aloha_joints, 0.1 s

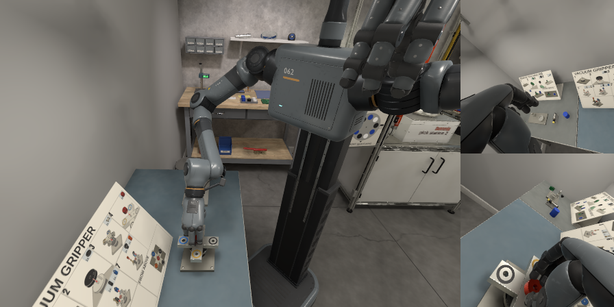R joints 27 49 -69 106 27 -38 29, 481 -75 93, -1 0 -100, 70 71 -1, 17, tips 16 29 124, 25 63 125, 6 62 124, -13 42 57. L joints 62 101 -17 111 -80 93 -146, 435 255 660, 0 0 -100, -100 0 0, 96, tips 17 13 122, 29 -106 123, 6 -107 125, -18 -107 121. Torso joints 891. Base. Camera 743 333 700, -59 -62 -51, -74 67 4
[1.079, 1.769, -0.290, 1.930, -1.394, 1.626, -2.544, 1.00, 0.017, 0.013, 0.122, 0.029, -0.106, 0.123, 0.006, -0.107, 0.125, -0.018, -0.107, 0.121, 0.478, 0.862, -1.201, 1.856, 0.475, -0.655, 0.509, 0.18, 0.016, 0.029, 0.124, 0.025, 0.063, 0.125, 0.006, 0.062, 0.124, -0.013, 0.042, 0.057, 0.891, 0.000, 0.000, 0.000]

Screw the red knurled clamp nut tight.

[1.069, 1.778, -0.287, 1.930, -1.389, 1.616, -2.550, 1.00, 0.017, 0.013, 0.122, 0.029, -0.106, 0.123, 0.006, -0.107, 0.125, -0.018, -0.107, 0.121, 0.256, 0.659, -1.029, 1.837, 0.037, -0.953, 0.943, 0.02, 0.019, 0.045, 0.119, 0.024, 0.056, 0.123, 0.006, 0.058, 0.122, -0.013, 0.043, 0.056, 0.891, 0.000, 0.000, 0.000]
